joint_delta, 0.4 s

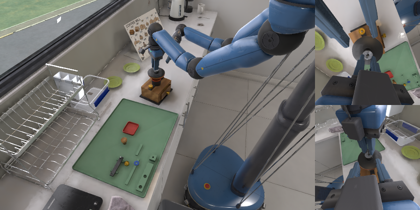R joints 3 28 70 61 -94 -83, 611 -47 1082, 4 87 -49, 100 -5 0, 48. L joints -19 39 68 0 -107 -104, 623 29 1067, 1 0 -100, -84 54 -1, 20. Torso joints 822. Base. Camera 91 845 1737, 37 -59 -71, -84 -54 1

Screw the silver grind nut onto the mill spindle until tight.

R479553385496501427496 L503498505500497558496
